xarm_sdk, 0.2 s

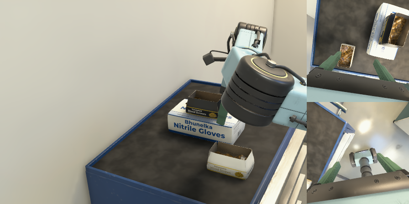R 455 15 155, 0 0 -100, 0 -100 0, 110. L 351 444 145, 16 15 -97, 70 -71 1, 98. Camera -482 836 622, 88 -20 -43, -25 -97 -6
right.set_servo_cartesian([454.5, 14.6, 155.2, -179.9, 0.0, 0.0])
right.set_gripper_position(850)
left.set_servo_cartesian([350.7, 443.9, 145.3, 179.6, -12.9, 44.8])
left.set_gripper_position(758)

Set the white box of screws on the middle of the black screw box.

right.set_servo_cartesian([454.4, 14.8, 155.3, -180.0, 0.0, 0.0])
left.set_servo_cartesian([316.7, 447.3, 126.4, 180.0, -11.4, 44.7])
